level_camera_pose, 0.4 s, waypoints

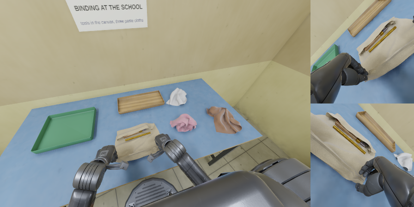R 28 648 253, 0 100 0, -39 0 92, 26, tips 15 27 125, 21 68 126, 4 68 125, -13 66 122, -28 70 109. L -212 598 175, -1 100 2, 17 2 -98, 0, tips 15 -40 126, 23 -50 126, 3 -49 126, -13 -47 122, -28 -49 109. Base. Camera 664, 0 72 69, 100 0 0
R507662313500600500461500592026t500500500i500500500m500500500r500500500l500500500 L447650294499600502517502402000t500500500i500500500m500500500r500500500l500500500 B500500500

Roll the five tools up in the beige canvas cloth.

R507662313500600500461500592010t500508500i500491500m500492500r500490500l500492500 Lt501480493i497510496m501505497
